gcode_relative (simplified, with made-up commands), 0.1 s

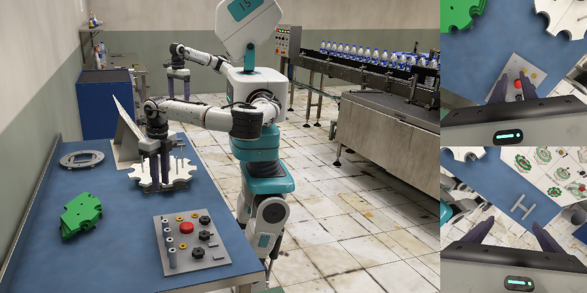R 360 -379 259, 0 0 -100, 66 -75 0, 108. L 416 349 164, 0 -1 -100, -63 -78 0, 34. Base. Camera 324 1375 699, -9 -92 -37, -100 10 1

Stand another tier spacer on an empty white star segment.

T2 G91 G1 X-2.9 Y22.7 Z-13.0
